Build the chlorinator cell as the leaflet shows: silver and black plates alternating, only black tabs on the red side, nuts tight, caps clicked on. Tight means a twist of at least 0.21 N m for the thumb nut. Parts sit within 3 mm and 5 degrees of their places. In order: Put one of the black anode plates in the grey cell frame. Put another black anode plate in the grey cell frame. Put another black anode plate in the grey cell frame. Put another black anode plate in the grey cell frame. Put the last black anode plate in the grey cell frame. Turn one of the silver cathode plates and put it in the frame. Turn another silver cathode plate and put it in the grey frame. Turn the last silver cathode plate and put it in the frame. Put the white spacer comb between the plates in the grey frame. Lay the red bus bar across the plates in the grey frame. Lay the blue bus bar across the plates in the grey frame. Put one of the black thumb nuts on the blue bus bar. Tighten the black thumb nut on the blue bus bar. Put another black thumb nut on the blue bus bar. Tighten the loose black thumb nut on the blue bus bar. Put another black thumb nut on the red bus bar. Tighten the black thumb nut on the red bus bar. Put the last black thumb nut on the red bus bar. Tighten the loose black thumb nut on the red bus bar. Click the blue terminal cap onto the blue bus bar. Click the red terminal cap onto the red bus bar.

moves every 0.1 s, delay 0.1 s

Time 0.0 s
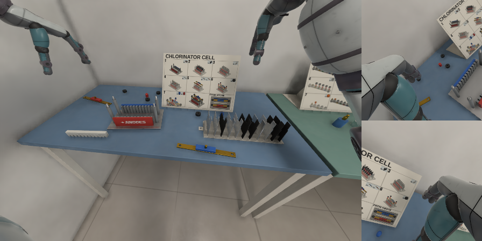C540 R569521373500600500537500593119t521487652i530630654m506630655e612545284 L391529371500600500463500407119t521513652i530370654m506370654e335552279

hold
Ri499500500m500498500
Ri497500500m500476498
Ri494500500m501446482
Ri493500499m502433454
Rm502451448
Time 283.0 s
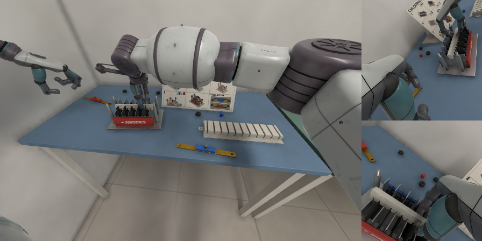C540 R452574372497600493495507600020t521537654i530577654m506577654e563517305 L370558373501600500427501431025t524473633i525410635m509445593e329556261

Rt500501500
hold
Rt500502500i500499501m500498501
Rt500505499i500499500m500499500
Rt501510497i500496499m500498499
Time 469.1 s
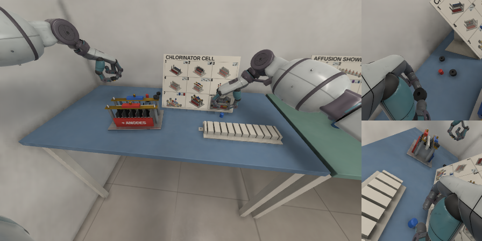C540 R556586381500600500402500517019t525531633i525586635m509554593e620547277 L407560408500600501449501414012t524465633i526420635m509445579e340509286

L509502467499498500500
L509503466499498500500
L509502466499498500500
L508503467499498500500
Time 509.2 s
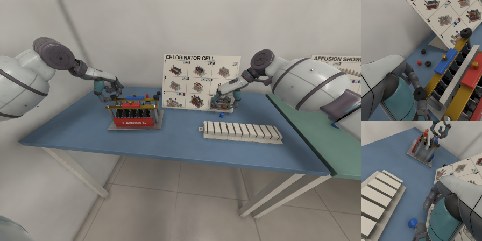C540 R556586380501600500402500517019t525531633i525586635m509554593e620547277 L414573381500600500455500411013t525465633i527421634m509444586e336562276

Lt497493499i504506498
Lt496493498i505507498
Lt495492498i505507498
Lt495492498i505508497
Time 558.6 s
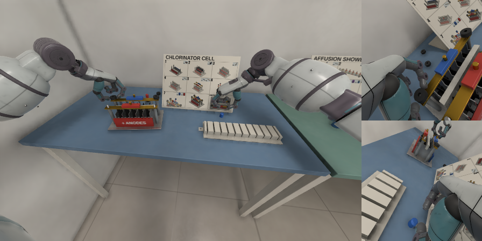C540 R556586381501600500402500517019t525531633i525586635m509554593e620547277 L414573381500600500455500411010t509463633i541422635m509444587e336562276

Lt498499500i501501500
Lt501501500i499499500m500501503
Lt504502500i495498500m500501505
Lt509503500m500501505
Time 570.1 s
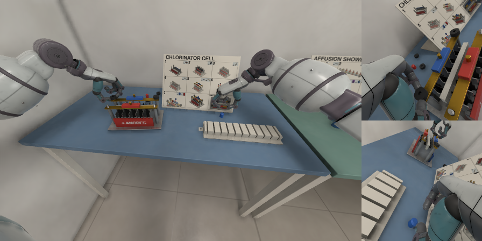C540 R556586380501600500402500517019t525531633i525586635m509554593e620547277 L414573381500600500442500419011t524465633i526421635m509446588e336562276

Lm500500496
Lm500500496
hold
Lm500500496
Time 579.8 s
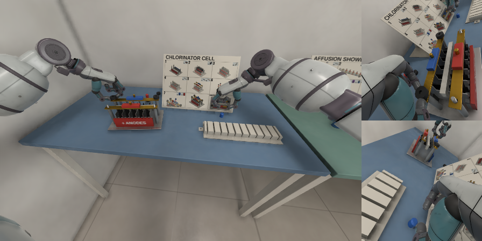C540 R556586380501600500402500517019t525531633i525586635m509554593e620547277 L414573382501600502421502438009t524462632i526421635m509444578e337560278

L501499499500512500500
L501499500500512500500
L501499499500512500500
L501499498500512500500t502485494i504518491
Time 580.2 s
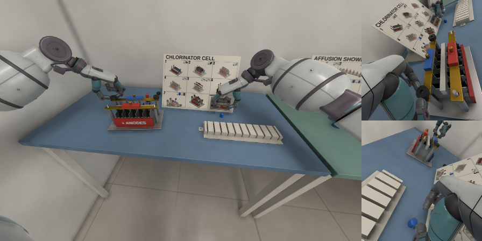C540 R556586380501600500402501517019t525531633i525586635m509554593e620547277 L414573383501600501413502451008t524461631i526422635m509444578e337556280

L501499499499512500500
L501499499499512501500
L501500498500511501500
L501499498500510500500t502487495i502519490
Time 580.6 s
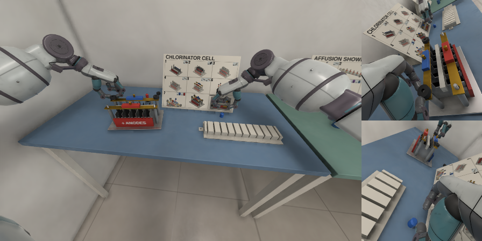C540 R556587380501600500402501517019t525531633i525586635m509554593e620547276 L414573383501600501406501465003t523457631i528423635m509444578e337550282

L501499499500510500500
L501499499500510500500t503488496
L501499499500511500500
L501499500500511500500
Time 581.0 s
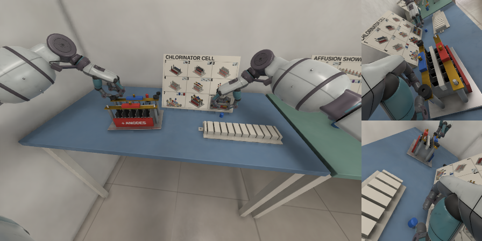C540 R556586380501600500402501517019t525531633i525586635m509554593e620547277 L414573384501600501403502478001t523455631i527425634m509444578e339551286

L501499500500511500500
L501499499500511501500t503487494i503517491
L500498498500512501500t503487494i503516492
L501498499500512500500i503516493
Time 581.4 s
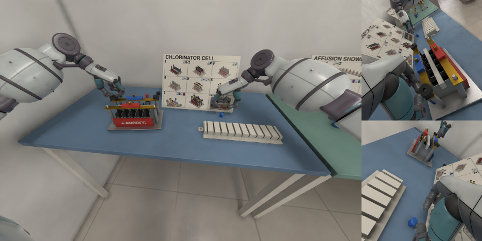C540 R556587380501600500402501517019t525531633i525586635m509554593e620547276 L415573385501600501400501493000t523451629i527429633m509444578e343557291

L501498499500512500500
L500498498500512500500t504490496i503515493
L500498499500512500500i503515492
L500498499500512500500t504490496i503516492
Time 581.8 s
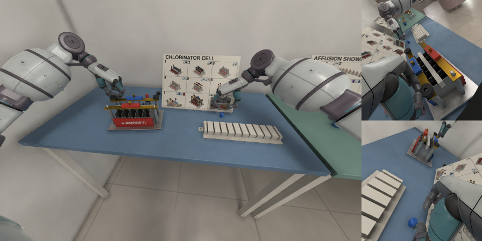C540 R556587380501600500402500517019t525531633i525586635m509554593e620547276 L416573385501600500400501509000t523447629i528432634m509444578e349561298

L501499498500512500500t503490495
L500499498500510500500t503489494i503516491
L499499498500506500500t503488494i503517491
L497499498
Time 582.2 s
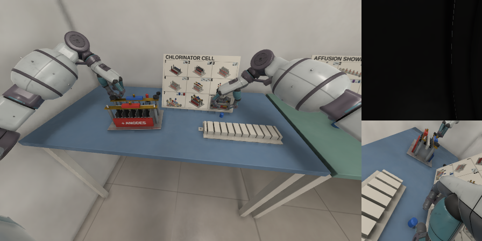C540 R556587380501600500402500517019t525531633i525586635m509554593e620547277 L417573386502600500403501524000t523447630i528434634m509444578e353563303

hold
Lt504487493i504517490
L498500499500503500500
L500500500500509500500
L500500500500514500500t504486492
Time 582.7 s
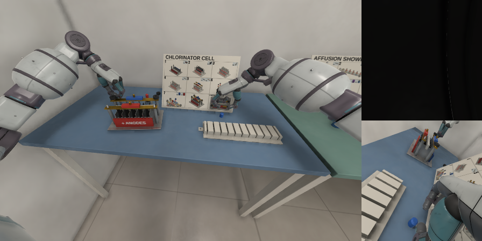C540 R556587380500600500402500517019t525531633i525586635m509554593e620547277 L417573386501600500403501526000t523447631i528434635m509444578e354564304

L499500500500516500500
L499500500500516500500i504517490
L500500500500517500500
L499500500500498500500
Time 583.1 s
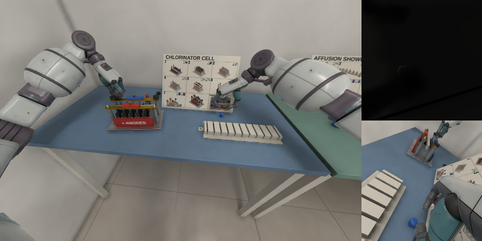C540 R556586380501600500402500517019t525531633i525586635m509554593e620547277 L418573386501600500411501545000t523447632i528434635m509444578e360565309

hold
hold
Lt503487493i503515491m500500501
hold
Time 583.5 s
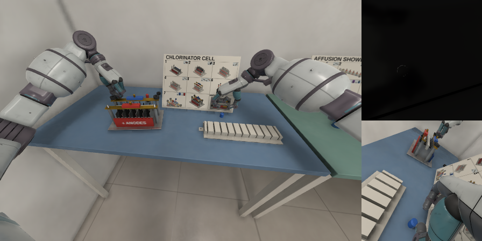C540 R556586381501600500402501517019t525531633i525586635m509554593e620547277 L418573386501600500410501543000t523448632i528435635m509444578e360565309

L500500500
Lt503493495i502508494m500501503
Lt502507500i499494498m500500507
Lt501518503i498483500m500503510
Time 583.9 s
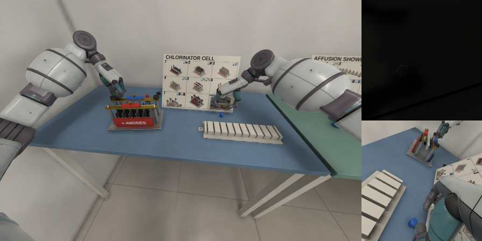C540 R556586380501600500402500517019t525531633i525586635m509554593e620547277 L418573386501600500410501543000t523448632i529435635m509444580e360566309

Lt500519504i496482501m500501510
hold
Lt500506499i499494500m500499504
Li499496500
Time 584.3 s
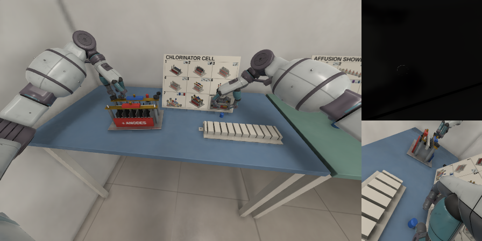C540 R556586381501600500402500517019t525531633i525586635m509554593e620547277 L418573386501600500410501543014t524466635i526418635m509446591e360566309

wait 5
Li500500501
hold
hold
hold
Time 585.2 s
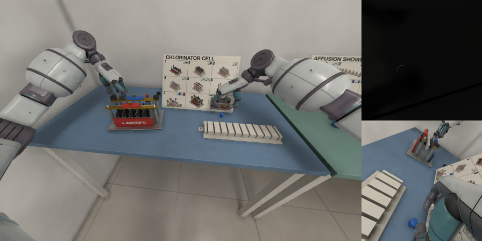C540 R556586381501600500402500517019t525531633i525586635m509554593e620547277 L418573386501600500410501543017t524468633i525415635m509445593e360566309

hold
L500500500i500500501e497495499
hold
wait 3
L500501500500495500500
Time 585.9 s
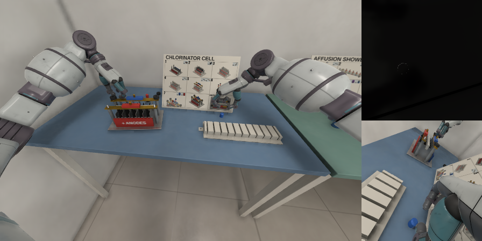C540 R556586381501600500402500517019t525531633i525586635m509554593e620547277 L418573386501600500410501543017t524468633i525416636m509445593e360564309

L500501500500487500500i500501500
L499501500500481500500
L499500500500479500500
L500500500501479500500i499499500
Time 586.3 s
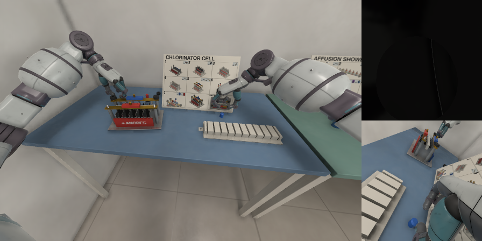C540 R556586381500600500402500517019t525531633i525586635m509554593e620547277 L418573386501600499404501529017t524468633i526417635m509445593e356564305

L500499500501481500500i500499499
L500499500501483499500
L500499500501484499500
L500500500500484499500
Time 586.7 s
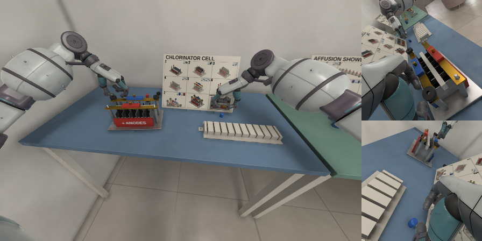C540 R556586381500600500402500517019t525531633i525586635m509554593e620547277 L418573386501600500400501502017t524468633i525416635m509445593e349561298

L500500500500484499500
L500500500501484500500
L500500499501486500500
L501499499501488499500
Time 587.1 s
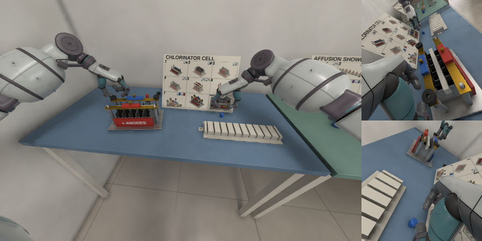C540 R556586380500600500402500517019t525531633i525586635m509554593e620547277 L418573386501600500402501479017t524468633i526416635m509445593e343556292

L501500500500489499500t501499500
L501500500500490500500t502499500
L501500499500489500500t503499500
L501500499501489500500t504499500
